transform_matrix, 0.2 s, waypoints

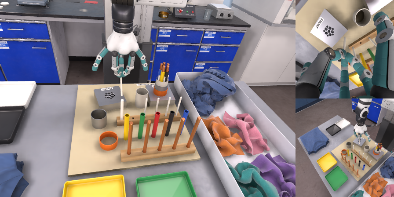R 426 -88 189, 0 0 -100, 100 -1 0, 0, tips 0 -7 145, 90 -29 145, 4 5 146, -6 8 146, -92 -30 144. Camera 995 -156 548, -74 23 -63, 21 97 11
matrix: 0.008 1.000 0.003 0.426 1.000 -0.008 0.002 -0.088 0.002 0.003 -1.000 0.189; gripper: 0.000; thumb: 0.000 -0.007 0.145; index: 0.090 -0.029 0.145; middle: 0.004 0.005 0.146; ring: -0.006 0.008 0.146; little: -0.092 -0.030 0.144

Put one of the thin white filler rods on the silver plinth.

matrix: 0.008 1.000 0.001 0.399 1.000 -0.008 0.001 -0.101 0.001 0.001 -1.000 0.187; gripper: 0.002; thumb: 0.000 0.009 0.134; index: 0.089 -0.029 0.145; middle: -0.005 -0.008 0.135; ring: 0.003 -0.008 0.134; little: -0.090 -0.030 0.145
